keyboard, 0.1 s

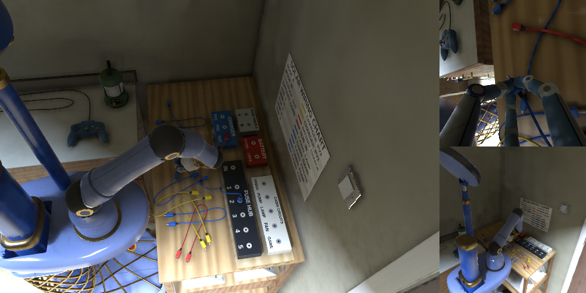R -116 1255 779, -55 73 41, 58 69 -43, 6, tips 0 -7 144, 13 4 147, -12 3 147. Base. Camera 2098, 3 83 56, 100 -4 0

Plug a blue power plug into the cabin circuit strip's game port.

> f3 x6 thumb 0 0 1 index 2 1 1 middle -1 1 1
